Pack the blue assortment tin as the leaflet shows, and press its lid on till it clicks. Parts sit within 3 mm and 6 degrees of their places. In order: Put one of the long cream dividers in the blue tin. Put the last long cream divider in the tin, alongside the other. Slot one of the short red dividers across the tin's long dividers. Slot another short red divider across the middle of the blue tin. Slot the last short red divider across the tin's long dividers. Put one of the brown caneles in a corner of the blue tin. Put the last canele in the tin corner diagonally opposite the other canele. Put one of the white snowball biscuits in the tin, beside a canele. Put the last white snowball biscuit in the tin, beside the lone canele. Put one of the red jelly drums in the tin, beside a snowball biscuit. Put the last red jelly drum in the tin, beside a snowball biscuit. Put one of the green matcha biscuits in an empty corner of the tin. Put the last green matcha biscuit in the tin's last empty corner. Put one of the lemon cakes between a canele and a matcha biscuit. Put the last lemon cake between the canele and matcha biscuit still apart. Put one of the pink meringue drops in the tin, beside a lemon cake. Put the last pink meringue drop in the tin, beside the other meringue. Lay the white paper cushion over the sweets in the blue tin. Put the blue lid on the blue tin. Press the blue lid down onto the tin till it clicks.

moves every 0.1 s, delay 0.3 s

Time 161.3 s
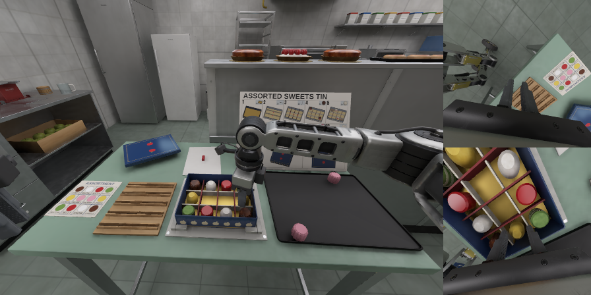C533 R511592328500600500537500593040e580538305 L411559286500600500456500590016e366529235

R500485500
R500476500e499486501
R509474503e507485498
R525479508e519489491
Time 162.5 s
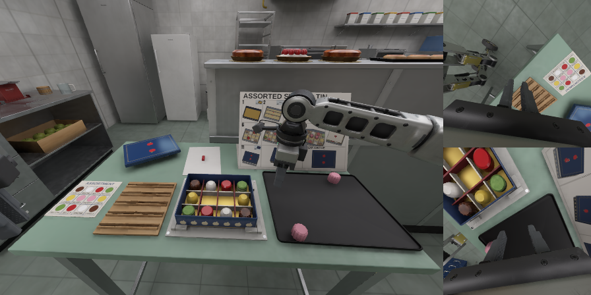C533 R540579336499600500537500593047e597532295 L411560286500600500456500590016e366529235

R550501515
R550500515e510498488
R549502515e508498490
R548506514e507500492
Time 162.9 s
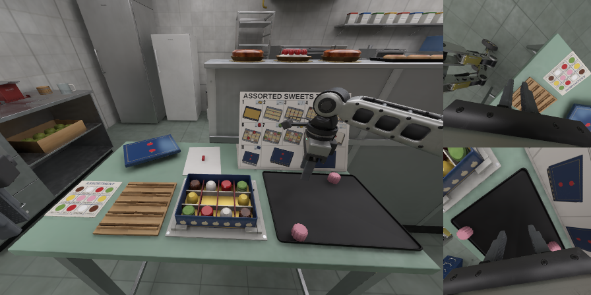C533 R561579343499600500537500593047e605532287 L411560286500600500456500590016e366529235

R545513513e505503495
R540518512e502504498
R530519509
R519515506
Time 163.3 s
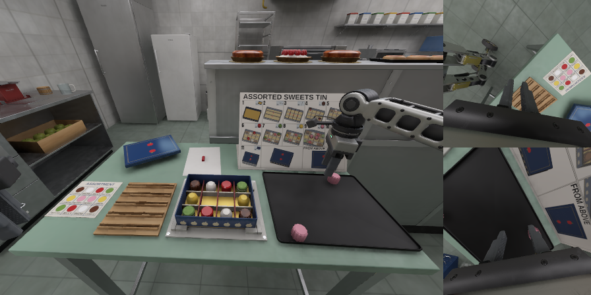C533 R583582349499600500537500593047e609533283 L411560286500600500456500590016e366529235

R510509503
hold
R500501500
hold
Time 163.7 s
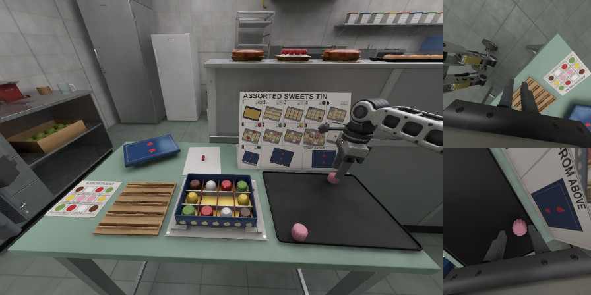C533 R594588353499600500537500593047e609534282 L411559286500600500456500590016e366529235

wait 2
R501505501
R502509502500500499500
R501510501
R500508500
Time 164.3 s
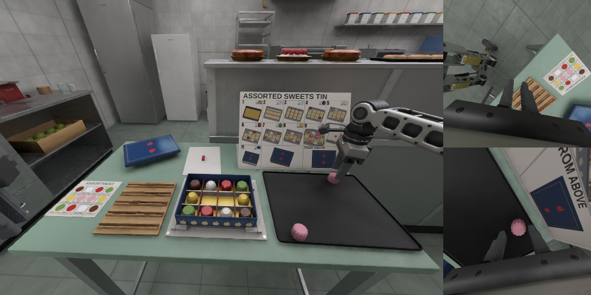C533 R594589353500600500537500593047e609534282 L411559286500600500456500590016e366529235

R500505500
hold
hold
R500500500500500500488
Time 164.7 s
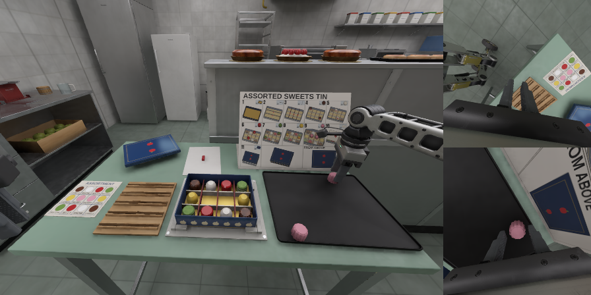C533 R595593353501600500537499593047e609536282 L411559286500600500456500590016e366529235

hold
hold
hold
hold
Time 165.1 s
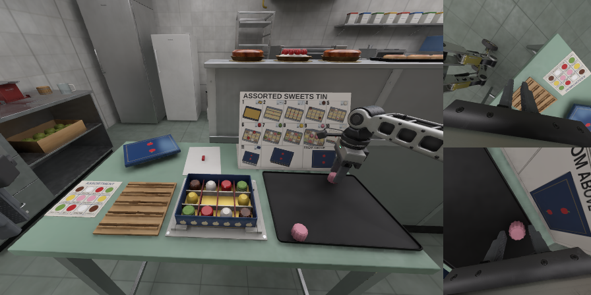C533 R595593353501600500537499593036e609536283 L411559286500600500456500590016e366529235

hold
R500500500500500500497
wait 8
R500495500
R500489500
R500479500
R498472500
R485468498
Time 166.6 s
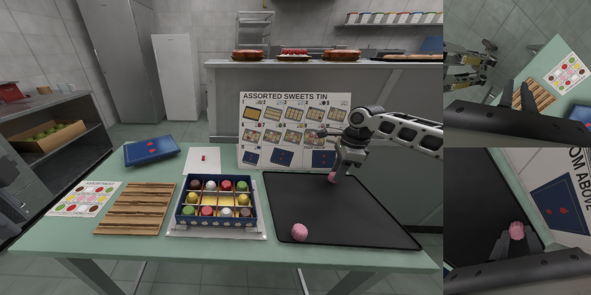C533 R595592353501600500537499593033e609536282 L411559286500600500456500590016e366529235

R470469494
R457478491
R449488489e493493508
R445496488
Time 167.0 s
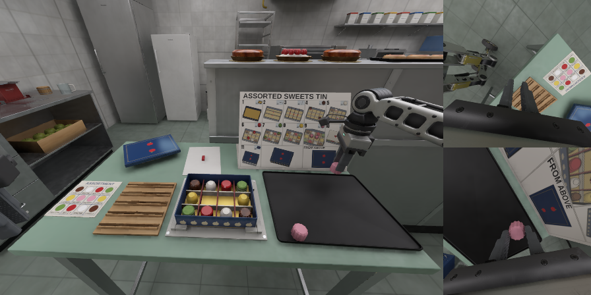C533 R590580353501600501537499593033e609533283 L411559286500600500456500590016e366529235

R445499488
R445501488499500501500
R445500488
R445500487
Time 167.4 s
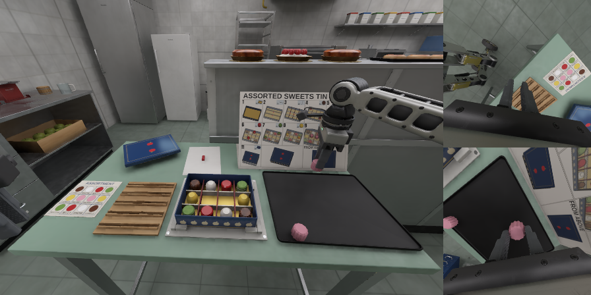C533 R569575348501600501537499593033e606530286 L411559286500600500456500590016e366529235

R445501487e476497520
R445501488e474497520
R445500488e469496521
R444500488
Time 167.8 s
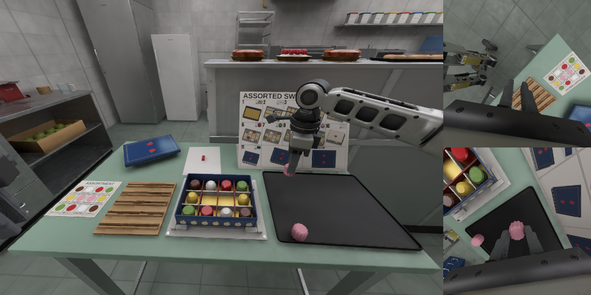C533 R545575342501600500538500593033e599530293 L411559286500600500456500590016e366529235

R445500488
R445499488
R445500488
R445501488
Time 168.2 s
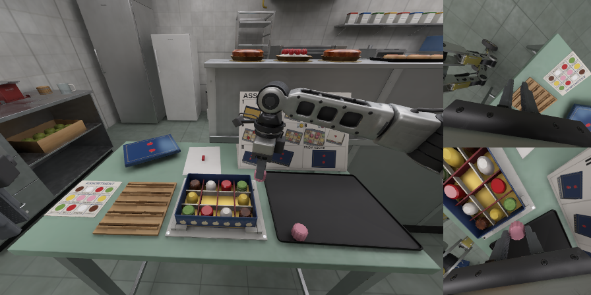C533 R521575337501600500538500593033e586529302 L411559286500600500456500590016e366529235

R447502488e456497510
R457506490
R469510493
R484516497
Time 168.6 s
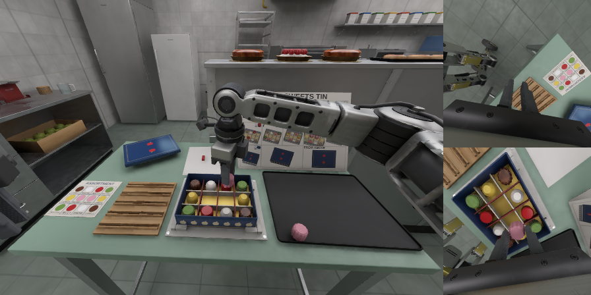C533 R497575331501600500538500593033e567529309 L411559286500600500456500590016e366529235

R495519499
R500517500
R501512501
R501507501
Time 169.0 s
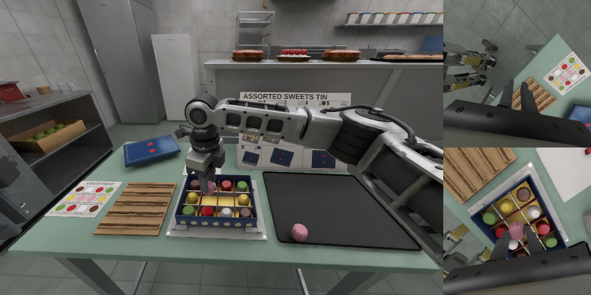C533 R485581329501600500538500593033e555530311 L411560286500600500456500590016e366529235

hold
R500500500
hold
R500501500
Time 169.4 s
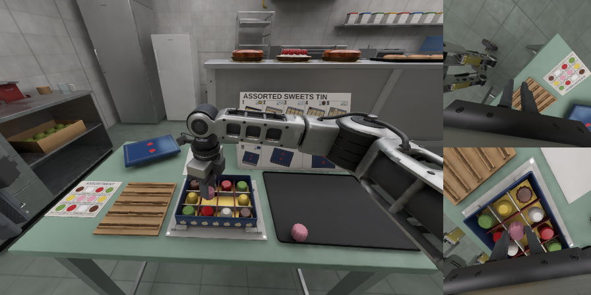C533 R486585329500600500538500593033e555534311 L411560286500600500456500590016e366529235

R500507500
R499514500500501500500
R499515500
R500512499
hold
R500502500
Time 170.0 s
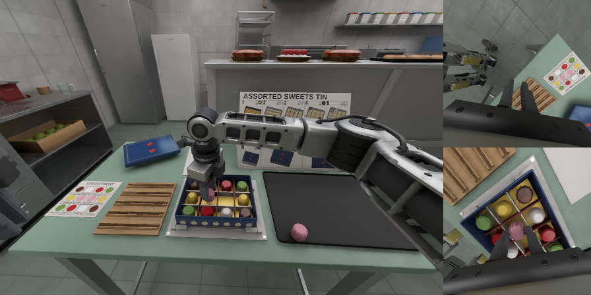C533 R485588329500600500538500593033e555535311 L411560286500600500456500590016e366529235

hold
hold
R500500500500500500506
hold
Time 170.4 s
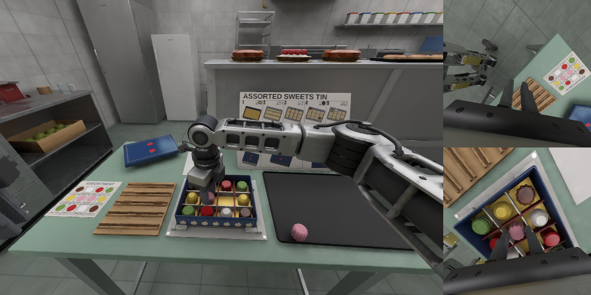C533 R485592329500600500538500592033e555537311 L411560286500600500456500590016e366529235

hold
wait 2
R500496500
R500490500
R500481500
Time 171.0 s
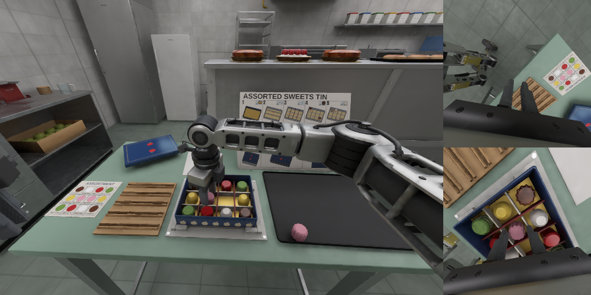C533 R485592329500600500538500592039e555537311 L411560286500600500456500590016e366529235

R503475499e502485501
R516477493e518486498
R532484487e535491495
R542492483 Le500500500
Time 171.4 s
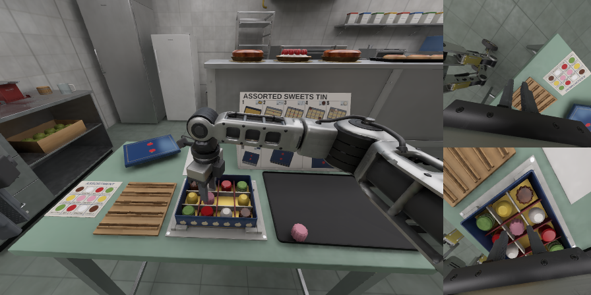C533 R485586329500600500538500592039e555535311 L411560286500600500456500590016e366529235

R546496482500500500507
R547499480
R548500479499499500500
R548500479
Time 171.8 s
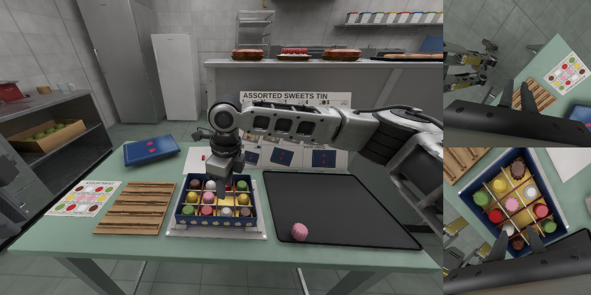C533 R500580323500600501538500592039e568530309 L411559286500600500456500590016e366529235

R548501479
R547504479
R546509480
R541516483
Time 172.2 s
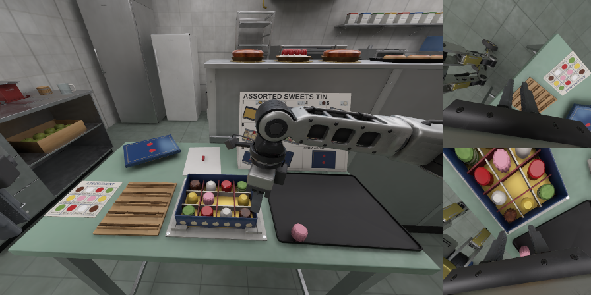C533 R520580314499600500538500593046e588531301 L411560286500600500456500590016e366529235

R534520486
R523518490
R514512494
hold
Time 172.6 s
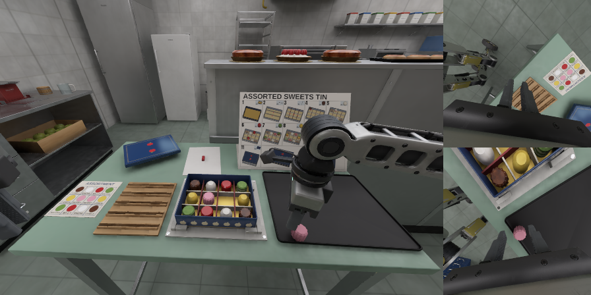C533 R539585307499600500538500593046e606534286 L411560286500600500456500590016e366529235

hold
R500500500
hold
R500501500
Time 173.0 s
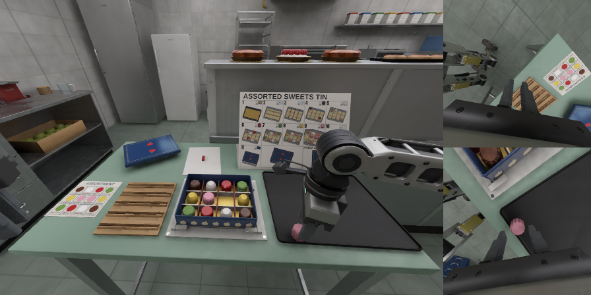C533 R544589304500600500537500593046e612535279 L411560286500600500456500590016e366529235

R500506501
R500511501
R500512501
R500509501
hold
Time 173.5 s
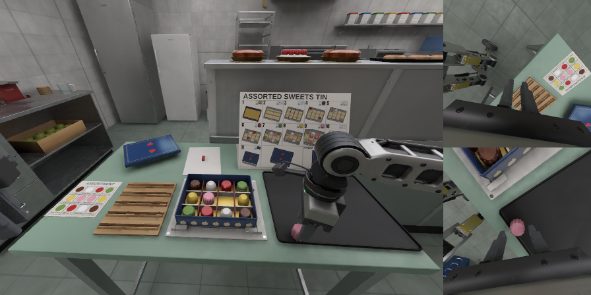C533 R544591305500600500538500593046e612536279 L411560286500600500456500590016e366529235

R500501500
R500500500501500500488
hold
hold
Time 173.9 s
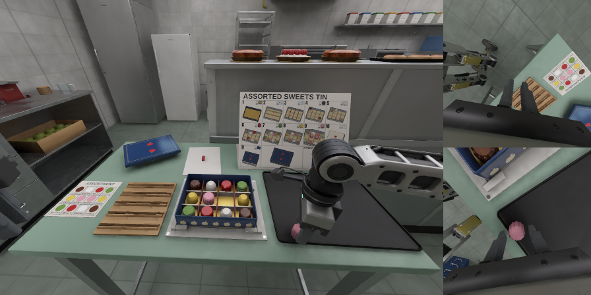C533 R544594305500600500538500593046e612537279 L411560286500600500456500590016e366529235

hold
hold
hold
R500500500500500500497
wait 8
R500495500
R500489500
R500479500
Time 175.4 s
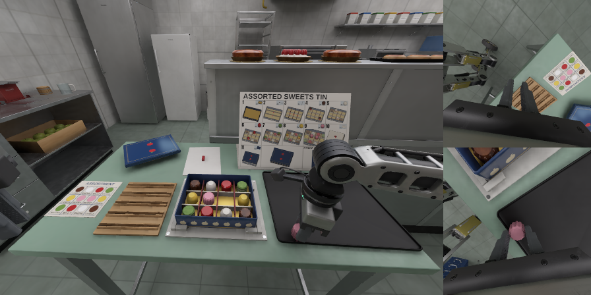C533 R544594305500600501538499593033e612537279 L411560286500600500456500590016e366529235

R498471501
R489469506e491486514
R479472511
R469480516499500499500
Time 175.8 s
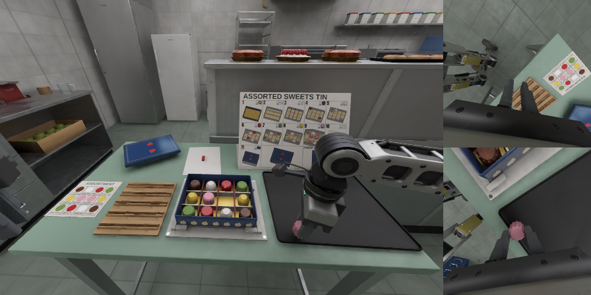C533 R544589305500600501538499593033e612536279 L411560286500600500456500590016e366529235

R462488519
R458494522
R458497522
R458499522e461494525
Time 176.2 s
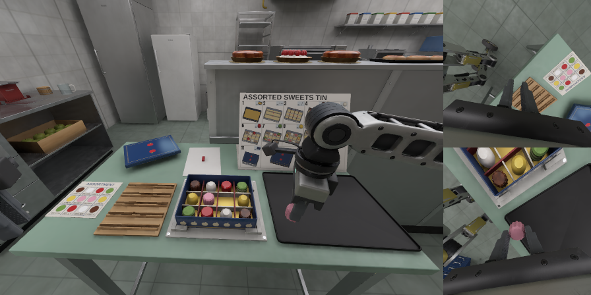C533 R536578309500600500538500593033e604531288 L411560286500600500456500590016e366529235

R458500523
R458502522
R461504521
R469507517
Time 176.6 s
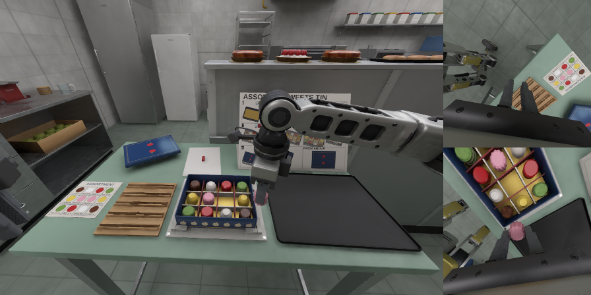C533 R518575318501600500538500593033e587529301 L411560286500600500456500590016e366529235

R479510512
R489516506
R497520502
R500518500
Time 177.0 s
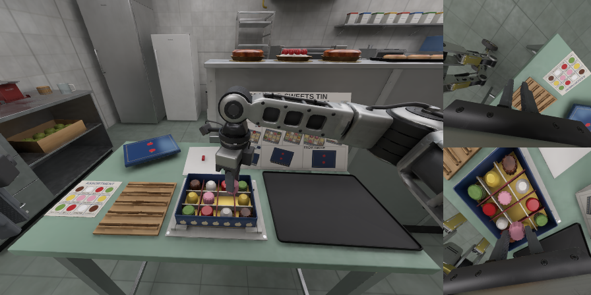C533 R501576327501600500538500593033e570529308 L411559286500600500456500590016e366529235

R501512500
R501506499
hold
R500500500
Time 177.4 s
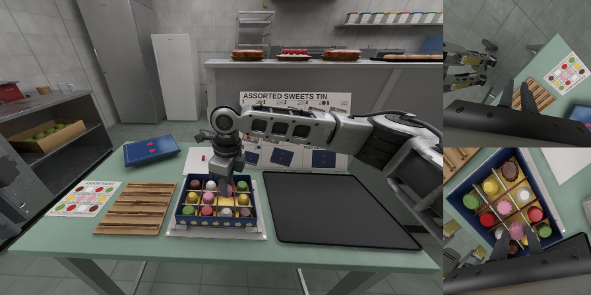C533 R498584328501600500538500593033e567533309 L411559286500600500456500590016e366529235

hold
R500502500
R499508500
R499515500
R499516500500500501500
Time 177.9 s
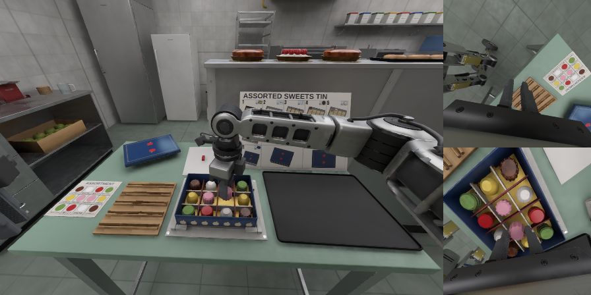C533 R498585328500600500538500593033e568533309 L411559286500600500456500590016e366529235

R500512500
R501506500
hold
hold
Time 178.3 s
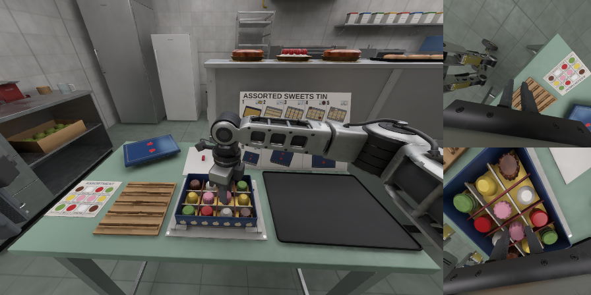C533 R498590328500600500538500593033e568536309 L411559286500600500456500590016e366529235

hold
R500500500500500500506
hold
hold
hold
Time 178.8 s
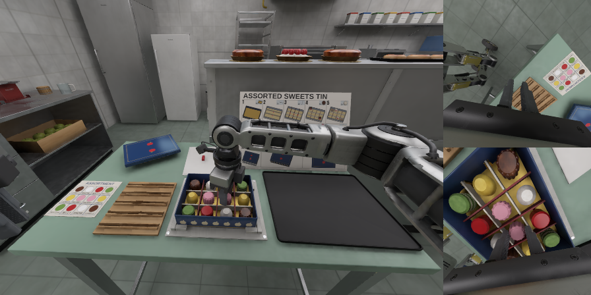C533 R498592328500600500538500593033e568537309 L411559286500600500456500590016e366529235

R500498500
R499494500
R499485500
R499476500e499485501
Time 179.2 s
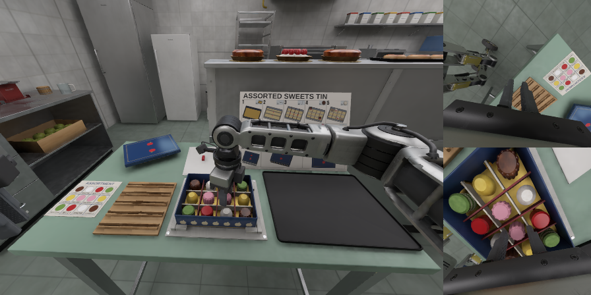C533 R498592328500600500538500593039e568537309 L411559286500600500456500590016e366529235

R505469498
R514466495500499500500
R527468490500498500500
R537473486500498500500
